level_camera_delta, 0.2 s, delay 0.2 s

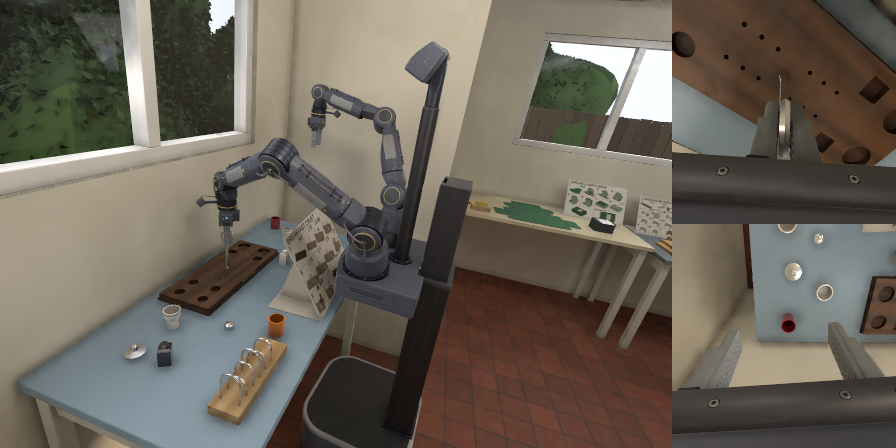R -64 258 1618, 0 100 0, -21 0 -98, 77. L -343 569 1159, 0 100 0, -22 0 98, 9. Base. Camera 721, 4 37 93, 99 -11 0

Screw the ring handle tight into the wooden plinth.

R500500500500500500501 L501502500500519499491 B500500500
